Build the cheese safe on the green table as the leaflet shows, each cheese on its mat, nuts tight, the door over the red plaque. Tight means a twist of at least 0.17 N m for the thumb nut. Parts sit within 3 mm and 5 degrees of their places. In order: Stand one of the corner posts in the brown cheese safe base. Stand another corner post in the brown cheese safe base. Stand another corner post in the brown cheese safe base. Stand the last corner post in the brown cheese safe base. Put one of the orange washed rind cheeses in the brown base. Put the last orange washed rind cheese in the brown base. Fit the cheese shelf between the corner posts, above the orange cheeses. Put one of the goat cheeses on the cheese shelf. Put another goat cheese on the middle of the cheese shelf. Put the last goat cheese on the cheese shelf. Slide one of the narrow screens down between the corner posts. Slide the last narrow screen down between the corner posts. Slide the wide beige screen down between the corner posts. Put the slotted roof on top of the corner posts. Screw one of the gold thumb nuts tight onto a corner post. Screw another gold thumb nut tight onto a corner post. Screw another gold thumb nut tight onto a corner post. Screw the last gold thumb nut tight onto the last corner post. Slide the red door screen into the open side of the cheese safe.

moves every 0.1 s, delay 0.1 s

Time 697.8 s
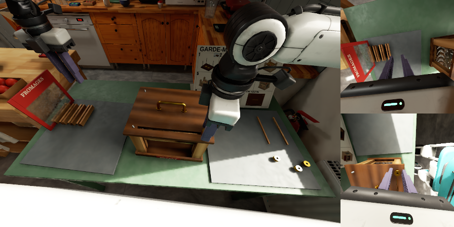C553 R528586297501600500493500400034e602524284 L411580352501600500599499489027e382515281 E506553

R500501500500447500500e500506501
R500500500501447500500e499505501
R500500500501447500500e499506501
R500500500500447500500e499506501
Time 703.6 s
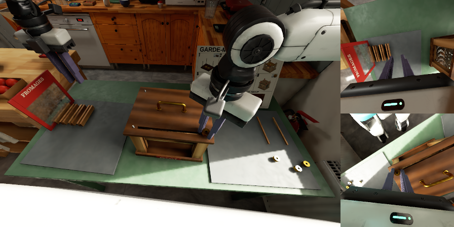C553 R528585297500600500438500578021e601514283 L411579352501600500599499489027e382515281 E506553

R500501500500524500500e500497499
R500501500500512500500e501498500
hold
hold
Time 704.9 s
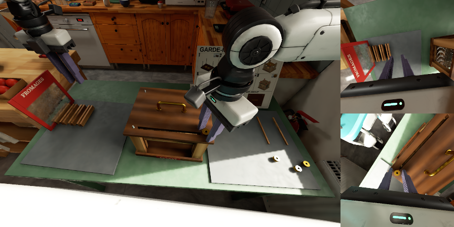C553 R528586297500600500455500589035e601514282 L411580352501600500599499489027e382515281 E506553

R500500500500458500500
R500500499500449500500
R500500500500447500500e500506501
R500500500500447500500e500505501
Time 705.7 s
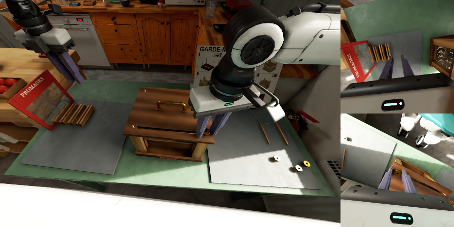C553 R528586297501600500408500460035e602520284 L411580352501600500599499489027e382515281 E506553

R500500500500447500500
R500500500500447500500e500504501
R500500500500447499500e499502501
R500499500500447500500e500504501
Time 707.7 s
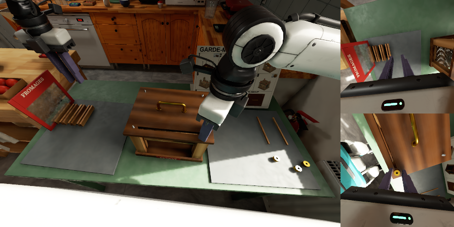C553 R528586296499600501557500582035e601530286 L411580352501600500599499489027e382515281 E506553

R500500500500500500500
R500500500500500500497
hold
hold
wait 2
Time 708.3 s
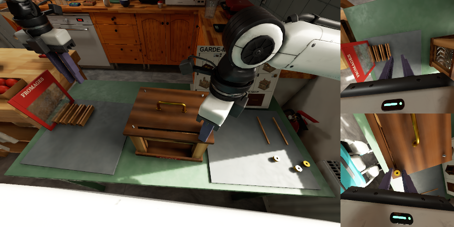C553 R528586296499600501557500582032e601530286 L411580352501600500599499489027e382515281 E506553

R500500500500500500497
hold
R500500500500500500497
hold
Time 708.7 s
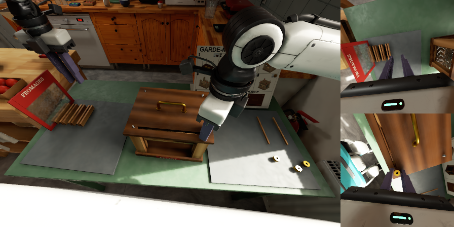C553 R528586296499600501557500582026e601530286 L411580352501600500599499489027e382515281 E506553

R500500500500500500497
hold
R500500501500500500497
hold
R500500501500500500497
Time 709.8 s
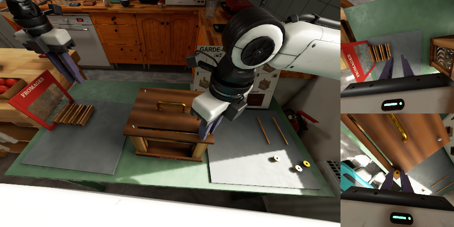C553 R528586296500600501591500541022e601530286 L411580352501600500599499489027e382515281 E506553

R501500501500554500500
R501500501500550500500
R501500501501531500500
Re501495499
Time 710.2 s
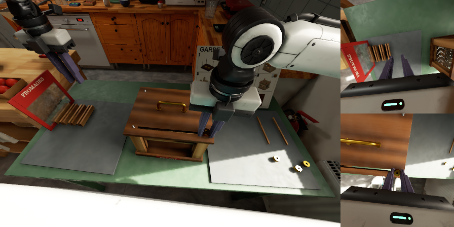C553 R528586296500600501597500475022e602529285 L411580352501600500599499489027e382515281 E506553

hold
R501500501500500500500
R501500501500504500500
R501500501500522500500
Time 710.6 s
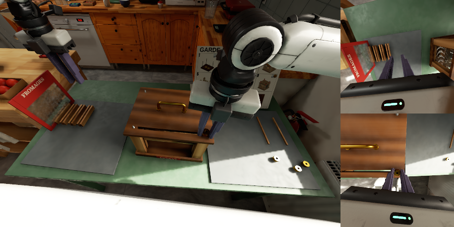C553 R528587296500600501596500471022e602528285 L411580352501600500599499489027e382515281 E506553

R502500501500542500500
R502500501500551500500
R502499501500553499500e500491499
R502499501500554499500e500490499
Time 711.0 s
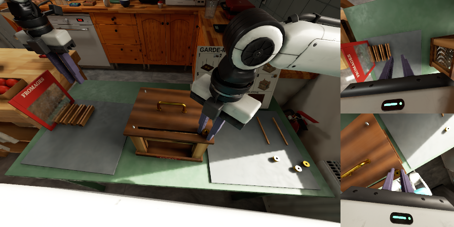C553 R527587296500600501554500416022e602526285 L411580352501600500599499489027e382515281 E506553

R502499501500550499500e500493499
R502499500500531500500
R502499500500511500500
hold
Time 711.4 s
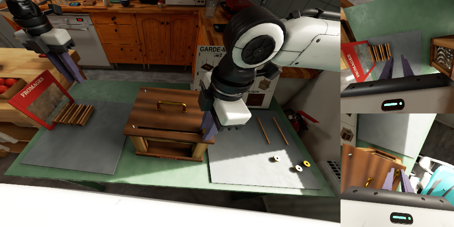C553 R527586296500600500509500400022e602525284 L411580352501600500599499489027e382515281 E506553

hold
R502499500500522499500
R502499500500545499500
R502499500500552499500e499491499
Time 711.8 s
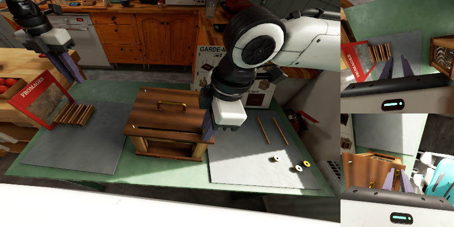C553 R527586297500600500476500403022e602524284 L411580352501600500599499489027e382515281 E506553

R502499500500553499500e500490498
R502499500500554499500e500492499
R502499500500550500500e500493499
R502499500500531500500
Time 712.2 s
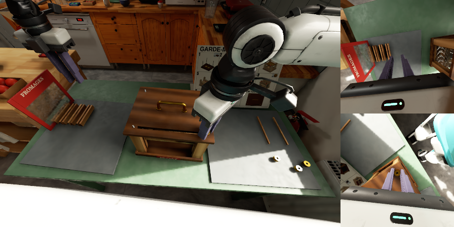C553 R528587297500600500414500449022e602521284 L411580352501600500599499489027e382515281 E506553

hold
hold
hold
R502499500500522499500
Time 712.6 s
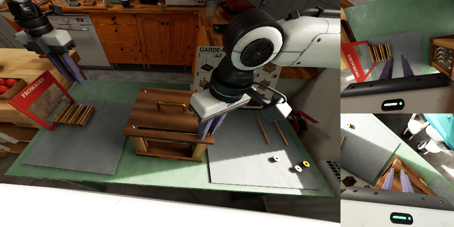C553 R528587297500600500409500457022e602521284 L411580352501600500599499489027e382515281 E506553

R502499500500545500500
R502499500500553500500e500491497
R502499500500553500500e499490497
R501499500499553500500e499491498
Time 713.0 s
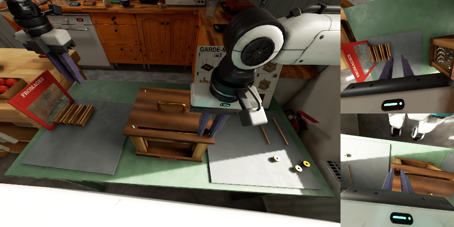C553 R528586297500600500404500529022e602517283 L411580352501600500599499489027e382515281 E506553

R501499500499550500500
R501499500500531500500
R501499500500511499500
hold
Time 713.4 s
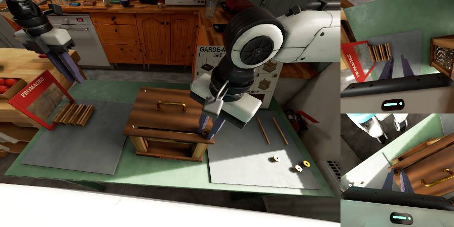C553 R528586297499600499429500570022e602515283 L411580352501600500599499489027e382515281 E506553

hold
R501499500501499500512
hold
R501499500500500500500
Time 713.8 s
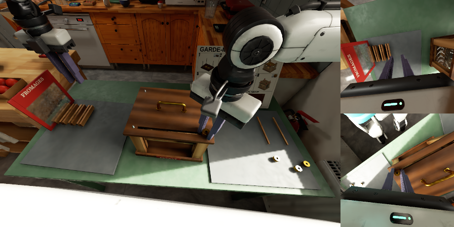C553 R528586297499600500429500570022e602515283 L411580352501600500599499489027e382515281 E506553

hold
hold
hold
R500500500500496500500
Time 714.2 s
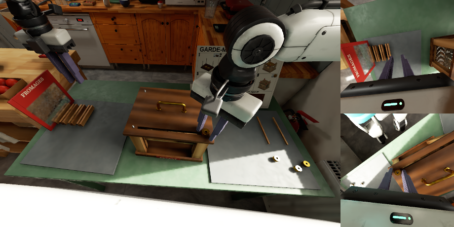C553 R528586297499600500429500570034e602515282 L411580352501600500599499489027e382515281 E506553

R500500500500477500500
R500501500500457500500
R500501500500448500500
R500500500500447499500e499505502
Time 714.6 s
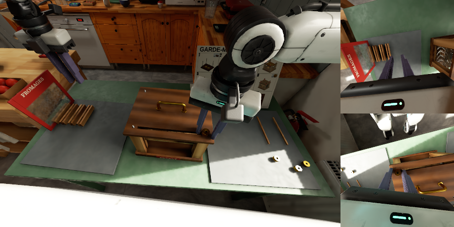C553 R528586297500600499403500524034e602518283 L411580352501600500599499489027e382515281 E506553

R499500500500447499500e499503502
R499500500500446500500e500505501
R500500500500446500500
R501500500500447500500
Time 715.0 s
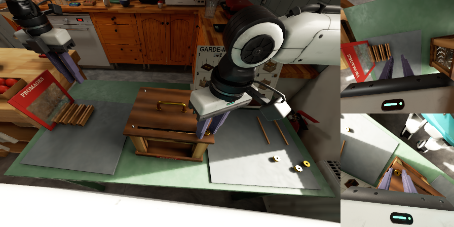C553 R528586297500600499416500446034e602520284 L411579352501600500599499489027e382514281 E506553

R500499500500447500500
R500500500500447499500
R500500500500446499500e499503502
R500500500500446500500e500503501
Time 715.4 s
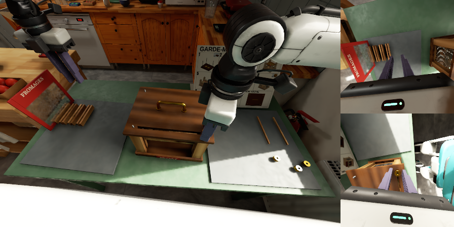C553 R528586297501600500482500402034e602524284 L411580352501600500599499489027e382515281 E506553

R500500500500447500500e500505501
R500501500500447500500e500506501
R500500500500446500500e499505501
R500500500500446500500e501505500
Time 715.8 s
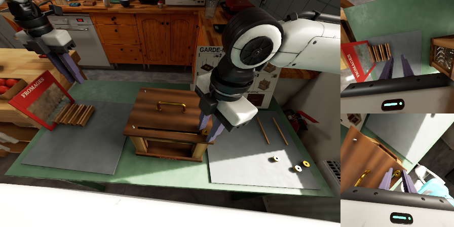C553 R528587296501600500559500419034e602527285 L411580352501600500599499489027e382515281 E506553

R500500500500447500500e499505501
R500500500500447500500e500505501
R500500500500447500500
R500500500500447500500
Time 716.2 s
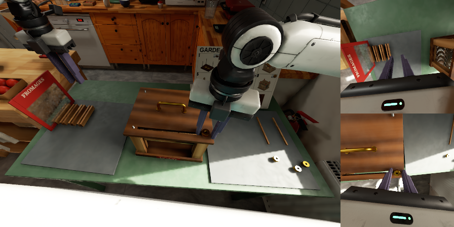C553 R528587296500600501599500487034e602529285 L411580352501600500599499489027e382515281 E506553

R500500500500446500500
R500500500500446500500
R500500500500447500500
R500500500500451500500e501502500
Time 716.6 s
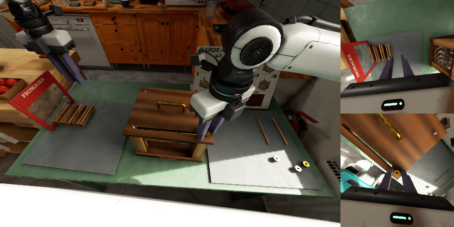C553 R528587296500600501577500564034e601532286 L411580352501600500599499489027e382515281 E506553

R500500500500469500500
R500501500500489500500
R500501500
hold
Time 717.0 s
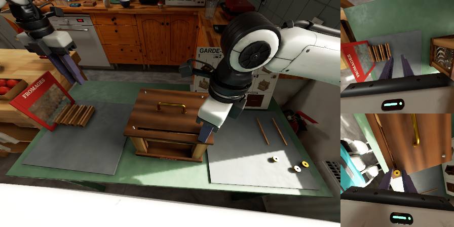C553 R528588296500600501557500582034e601533286 L411581352501600500599499489027e382515281 E506553

R500499500500501500493
hold
R500500500
R500500500500500500504
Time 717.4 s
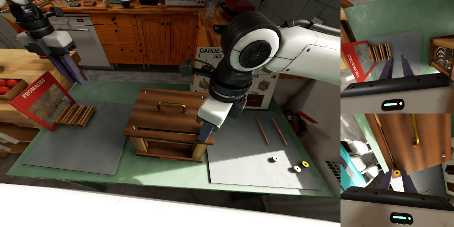C553 R528588297500600501557500582034e601533286 L411581352501600500599499489027e382515281 E506553

hold
R500500500500500500493
hold
hold
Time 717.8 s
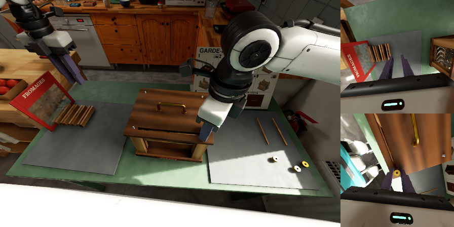C553 R528588296499600500557500582022e601533286 L411581352501600500599499489027e382515281 E506553

R501500501500500500493
hold
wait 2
R501498501501508500500 L500497500
R501498500501518500500
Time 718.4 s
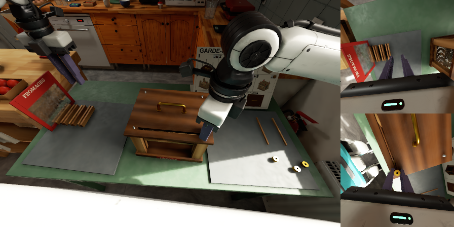C553 R528587296499600500561500579022e601533286 L411581352501600500599499489027e382515281 E506553

R501499500500532500500
R501499500500544500500
R501499501500550500500
R501499501500551500500e501493499
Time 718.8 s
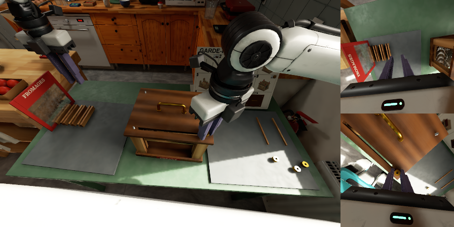C553 R528588296500600501595500532022e602532286 L411580352501600500599499489027e382515281 E506553

R501499501500552500500
R502499501500552500500
R502498501501552500500
R502498501501551500500
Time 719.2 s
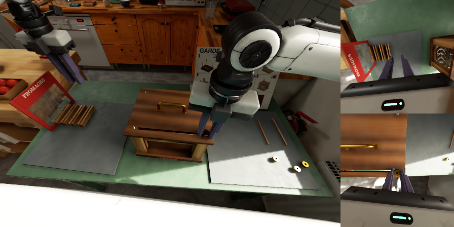C553 R528588296500600501590500456022e602530285 L411581352501600500599499489027e382515281 E506553

R502498501500551500500e501492499
R502498500500552500500e500491499
R502498500500552499500e500493500
R502498500500549499500e500494500
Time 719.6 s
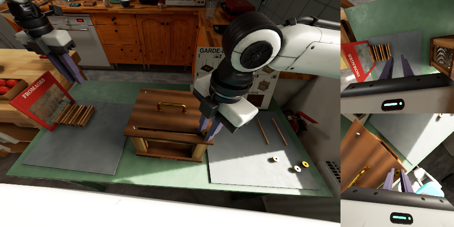C553 R527588296500600501534500406022e602528285 L411581352501600500599499489027e382515281 E506553

R502499500500537499500e500495500
R502499500500524499500
R502499500500513499500
hold
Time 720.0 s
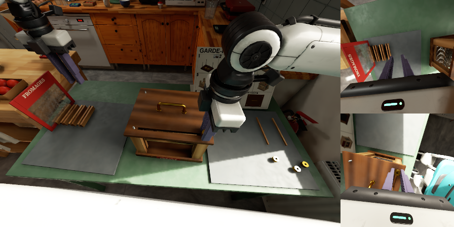C553 R527588297500600500494500400022e602527285 L411580352501600500599499489027e382515281 E506553

hold
R502499500500521499500
R502499500500542500500
R502499500500549500500
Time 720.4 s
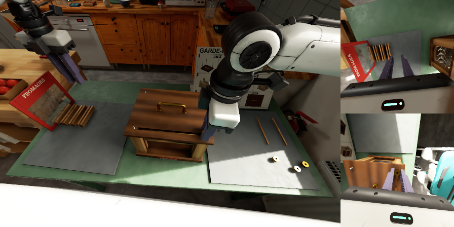C553 R527588297500600500463500407022e602526285 L411581352501600500599499489027e382515281 E506553

R502499500500549499500e500492499
R502499500499550500500e499491499
R501499500499550500500
R501499500500550500500
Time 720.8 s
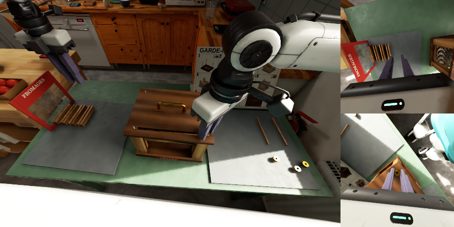C553 R528588297500600500410500456022e602524284 L411580352501600500599499489027e382515281 E506553

R501499500500550500500
R501499500500550500500
R501499500500550500500e500491498
R501499500500550500500e500490498
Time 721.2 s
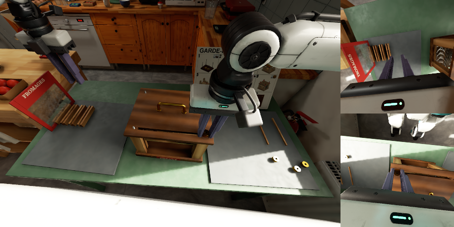C553 R528588297500600500405500531022e602521284 L411580352501600500599499489027e382515281 E506553

R501499500500549500500e500492498
R500498500500549500500e500493499
R500498500500546500500e500493499
R500498500500529500500
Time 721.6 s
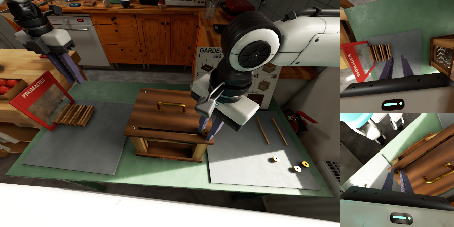C553 R528588297500600500450500586022e602518283 L411580352501600500599499489027e382515281 E506553

L500501500
hold
hold
R500498500500504500500
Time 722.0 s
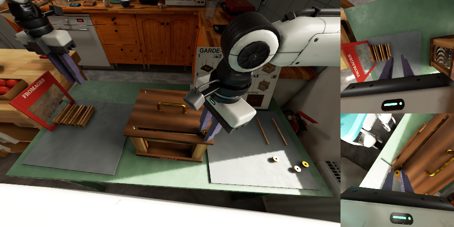C553 R528588297500600500457500590022e602518283 L411581352501600500599499489027e382515281 E506553

R500498500500507500500
R500498501500507500500
R500498501500506500500
R500498501500505500500
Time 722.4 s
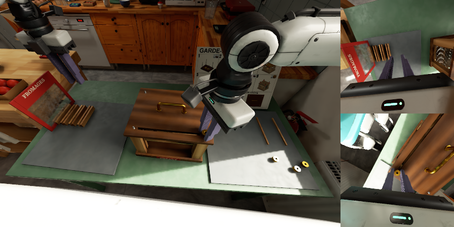C553 R528588297500600500467500594022e602518283 L411581352501600500599499489027e382515281 E506553

R500498500500505500500
R500498500500504500500
R500498500500503500500
hold
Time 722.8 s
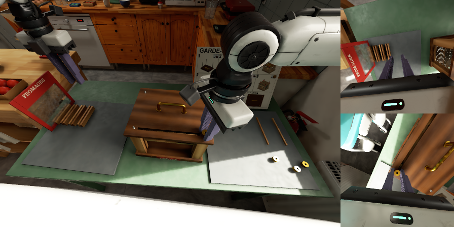C553 R528588297500600500472500596022e602517283 L411581352501600500599499489027e382515281 E506553

hold
R500498500500500500515
R500498500500500500512
hold
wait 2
